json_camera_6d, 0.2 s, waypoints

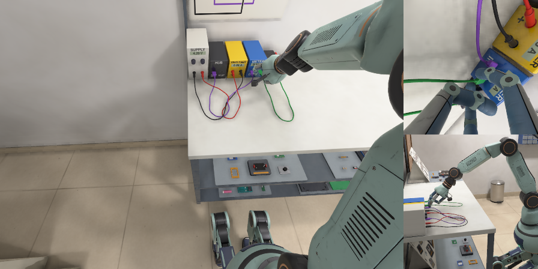R 248 -237 652, -5 -11 99, -7 -99 -12, 27, tips 0 29 102, 15 9 147, -15 9 146. Base. Camera 451, 0 -55 -84
{"arm": {"position": [0.248, -0.237, 0.652], "rotation": [-0.996, 0.072, -0.043, -0.066, -0.991, -0.117], "gripper": 0.027, "thumb": [0.000, 0.029, 0.102], "index": [0.015, 0.009, 0.147], "middle": [-0.015, 0.009, 0.146]}, "base": [0.000, 0.000, 0.000]}

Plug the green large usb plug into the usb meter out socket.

{"arm": {"position": [0.248, -0.241, 0.639], "rotation": [-0.996, 0.072, -0.044, -0.066, -0.991, -0.117], "gripper": 0.027, "thumb": [0.000, 0.029, 0.101], "index": [0.015, 0.009, 0.146], "middle": [-0.015, 0.008, 0.146]}, "base": [0.000, 0.000, 0.000]}
